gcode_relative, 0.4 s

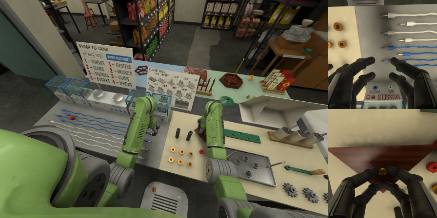R 544 -153 906, 0 0 -100, -100 -9 -1, 9, tips 18 -12 146, 18 13 146, -18 6 145, -18 -3 146. L 410 181 1000, 0 0 -100, 5 100 0, 30, tips 19 23 147, 18 -23 147, -18 -23 146, -18 23 146. Base. Camera 106 18 1660, 59 15 -79, 24 -97 0

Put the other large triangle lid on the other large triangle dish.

T1 G91 G1 X-0.4 Y-0.1 Z2.5 A0.0 B0.0 C0.0 S0.0
T1 M100 (thumb) 0.0 0.6 -1.1
T1 M100 (index) 0.0 -1.0 -1.0
T1 M100 (middle) 0.0 -1.0 -1.0
T1 M100 (ring) 0.0 0.6 -0.6
